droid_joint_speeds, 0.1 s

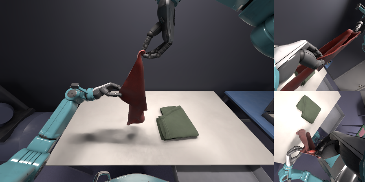R joints 120 13 -89 59 -49 112 -23, 435 -29 1463, -10 72 -68, -29 -68 -67, 0, tips 13 40 124, 21 53 125, 4 55 126. L joints 25 28 -17 98 113 -63 25, 422 79 1273, -46 -89 0, -89 46 0, 2, tips 16 -39 123, 21 -55 124, 4 -56 124. Torso joints 514. Base. Head 0 42. Camera 103 0 1578, 74 0 -67, 0 -100 0

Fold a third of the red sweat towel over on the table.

[-0.07, 0.02, -0.01, -0.11, 0.03, -0.05, 0.10, 1.00, 0.000, 0.000, 0.000, 0.000, 0.000, 0.000, 0.000, 0.000, 0.000, 0.13, 0.14, -0.01, 0.09, -0.20, 0.05, 0.05, 1.00, 0.000, 0.000, 0.000, 0.000, 0.000, 0.000, 0.000, 0.000, 0.000, 0.000, 0.000, 0.000, 0.00, 0.00, 0.00]
